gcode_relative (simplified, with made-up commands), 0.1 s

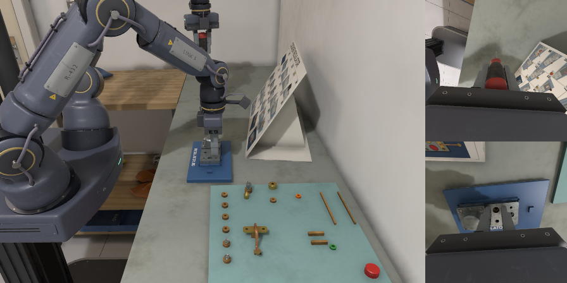R 469 46 894, 0 -1 -100, -2 -100 1, 20. L 429 386 1102, 1 0 -100, 96 28 1, 29. Base. Camera 498 -761 1350, -4 88 -47, 100 2 -4

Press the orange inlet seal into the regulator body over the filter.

T1 G91 G1 X0.7 Y-0.2 Z8.9 A0.0 B0.0 C0.0 S19.6
T2 G91 G1 X0.0 Y0.0 Z0.0 A0.0 B0.0 C0.0 S1.4
